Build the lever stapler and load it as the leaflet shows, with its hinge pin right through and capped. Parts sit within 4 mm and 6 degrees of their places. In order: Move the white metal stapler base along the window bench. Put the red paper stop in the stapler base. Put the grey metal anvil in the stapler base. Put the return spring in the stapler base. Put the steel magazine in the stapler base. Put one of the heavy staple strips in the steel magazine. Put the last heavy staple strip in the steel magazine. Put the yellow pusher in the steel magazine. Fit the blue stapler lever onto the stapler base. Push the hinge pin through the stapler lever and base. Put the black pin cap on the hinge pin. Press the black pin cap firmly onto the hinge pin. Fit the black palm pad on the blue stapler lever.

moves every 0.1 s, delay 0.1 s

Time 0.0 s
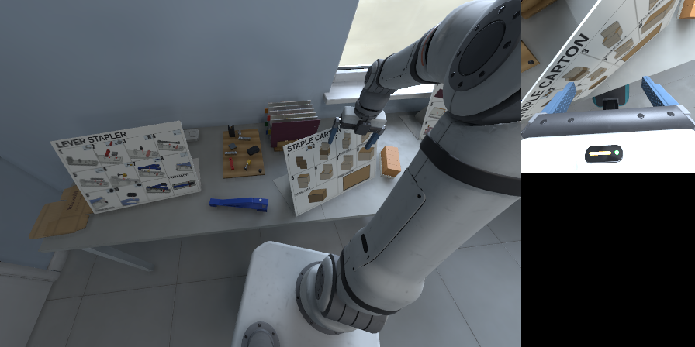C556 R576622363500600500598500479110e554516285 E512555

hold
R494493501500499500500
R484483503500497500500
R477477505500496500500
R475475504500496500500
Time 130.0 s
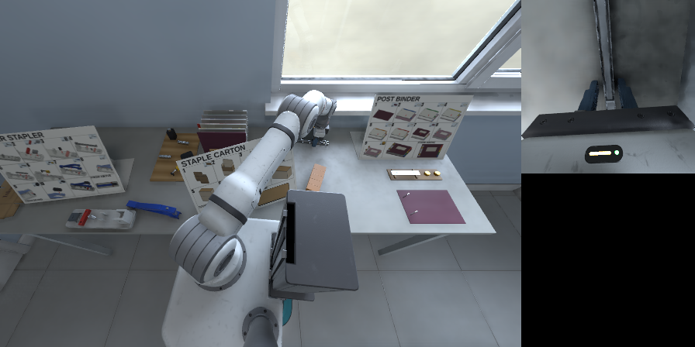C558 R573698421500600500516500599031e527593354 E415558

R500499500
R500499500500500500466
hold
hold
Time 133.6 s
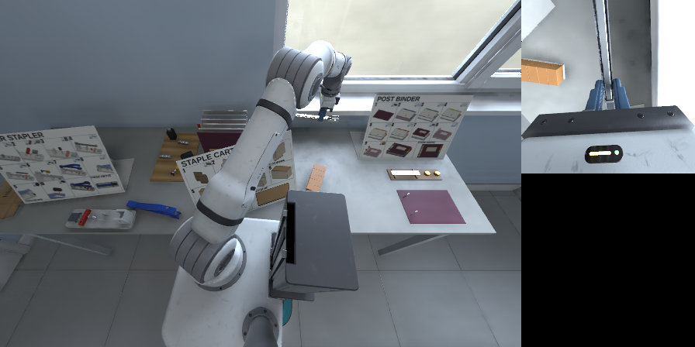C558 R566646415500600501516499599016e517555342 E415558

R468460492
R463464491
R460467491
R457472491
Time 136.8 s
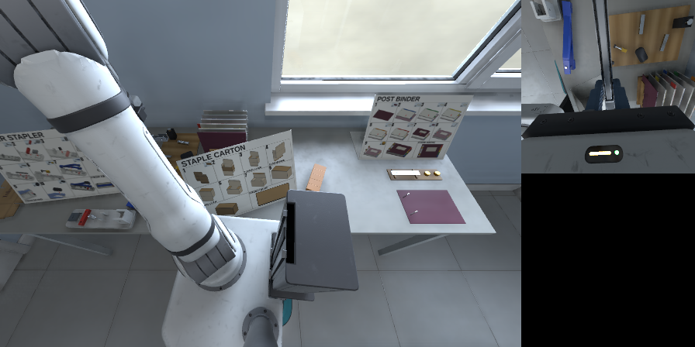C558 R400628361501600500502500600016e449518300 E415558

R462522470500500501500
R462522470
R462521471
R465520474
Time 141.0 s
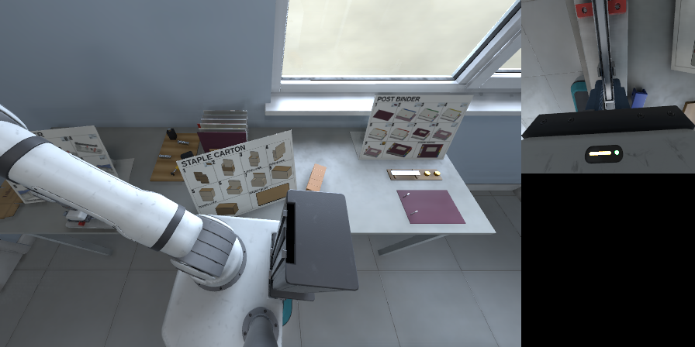C558 R350686318500600500502500600016e398549300 E415558

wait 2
R501500500
hold
R501501500
R501501500
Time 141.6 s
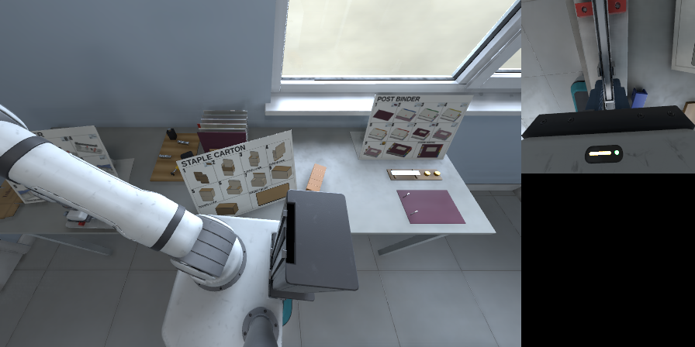C558 R350686318500600500502500600016e398549300 E415558

R501502499
R501502499
R500502500
R500501500
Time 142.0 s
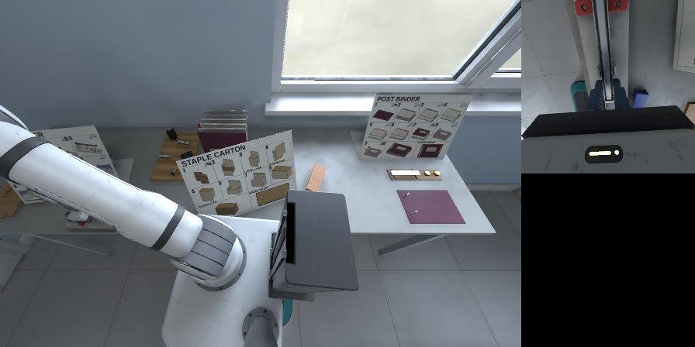C558 R350687318500600500502500600016e397550300 E415558

hold
R500500499
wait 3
R501501500
hold
hold
R501502500
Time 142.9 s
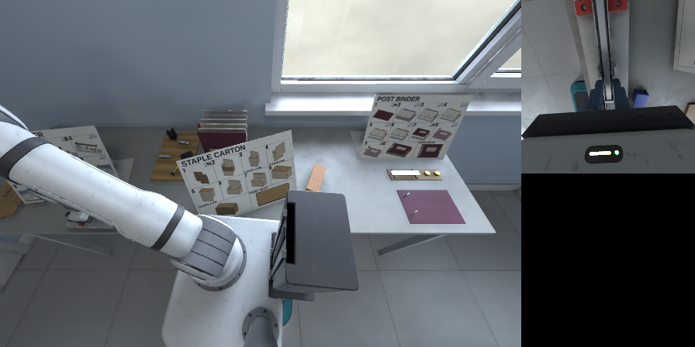C558 R350687318500600500502500600016e397550300 E415558

R502502500
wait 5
R501501500500500500515
hold
R501500500500500500510
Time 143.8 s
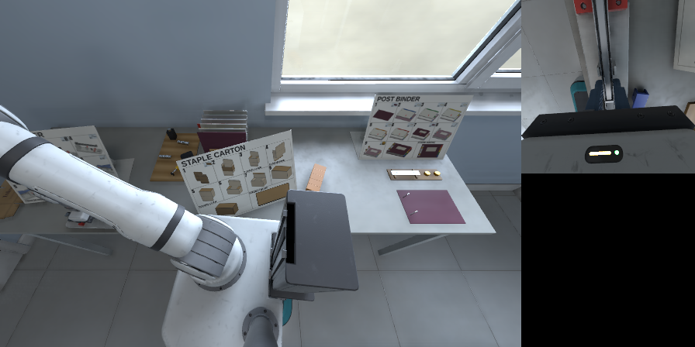C558 R350687318500600500502500600016e397550300 E415558

hold
hold
R499499501
hold
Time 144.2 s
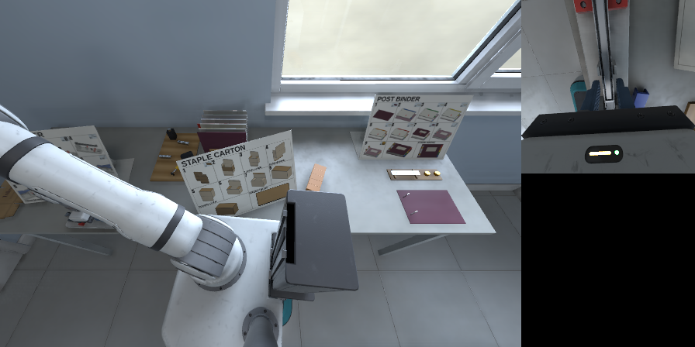C558 R351687318500600500502500600026e397550300 E415558

R500499500
hold
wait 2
R500496500
R500490500500500500503
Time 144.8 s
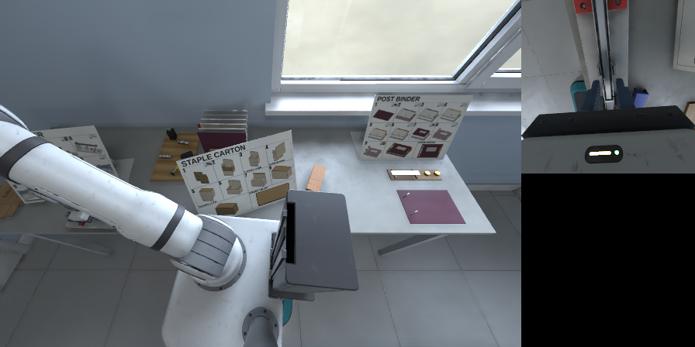C558 R351687318500600500502500600026e398549300 E415558

R496485500
R489482501500500500506
R480483503
R474486504500500500504
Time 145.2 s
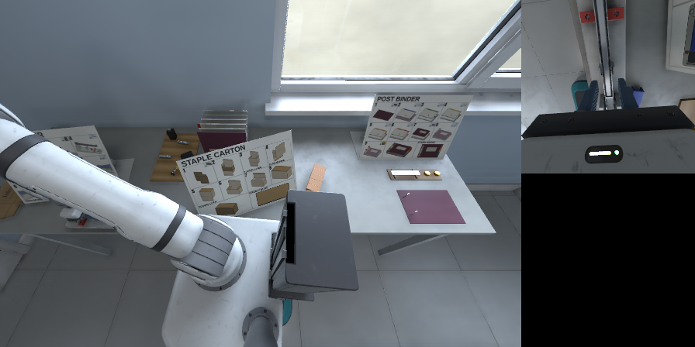C558 R344679319500600500502500600036e399547299 E415558

R471488505
R470488505500500500503
R471489505
R472491505
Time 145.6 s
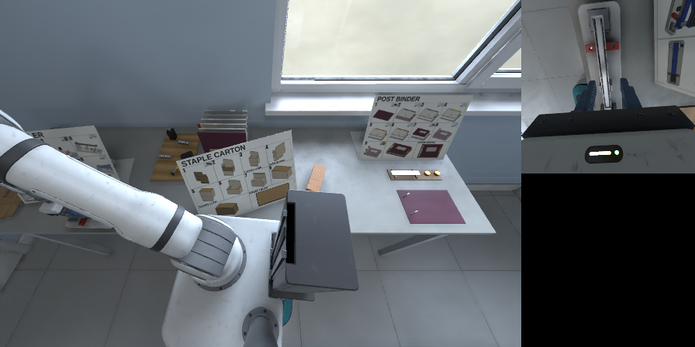C558 R333674321500600500502500600039e396550299 E415558

R479493504
R488495502
R495496501
R498498500500500500504
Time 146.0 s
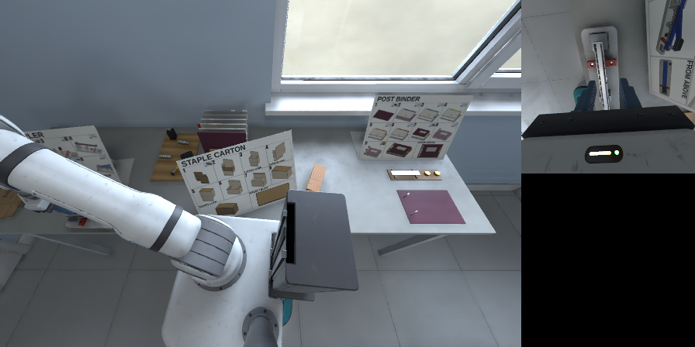C558 R327672322500600500502500600039e394553299 E415558

hold
R500500500
hold
R500500500500500501497
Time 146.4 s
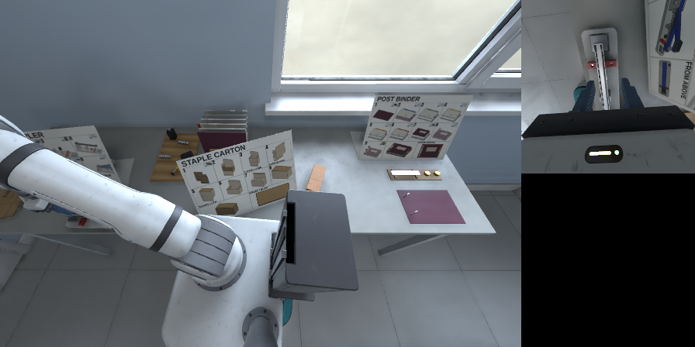C558 R327672322500600500502500600043e394553299 E415558

R500500500
R501500500500500500500
hold
R500499500
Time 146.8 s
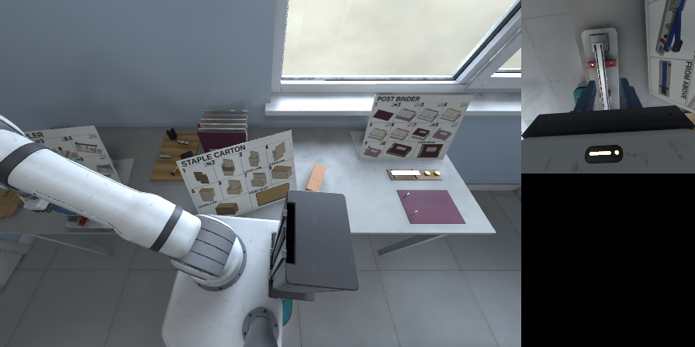C558 R327672322500600500502500600040e394553299 E415558

R503499502
R509499504
R518499509
R527500515500501500503
R533501519500501500496
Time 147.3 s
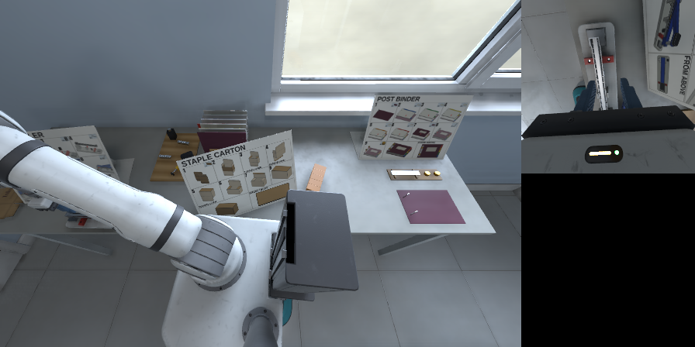C558 R332672325500600500502500600040e398550301 E415558

R537500521500501500500
R539500521500501500494
R539499521500501500500
R538500522500501499500
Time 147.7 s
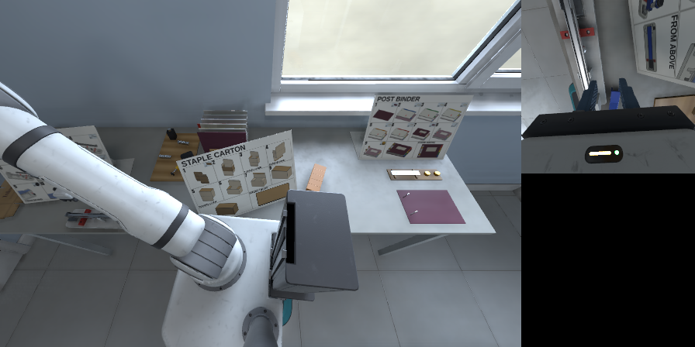C558 R350672335499600500504500600035e406543307 E415558

R536501525500501499500
R532502530
R529504534500501500503
R525505537500502500497
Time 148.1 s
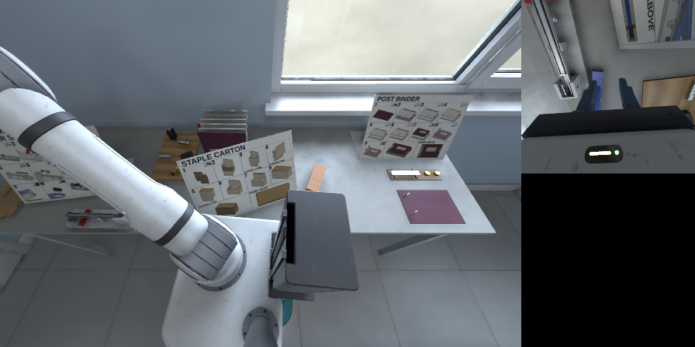C558 R363673345500600500505500600035e412541314 E415558

R521505540
R519505540501501499495
R520505540
R520504539500501500500
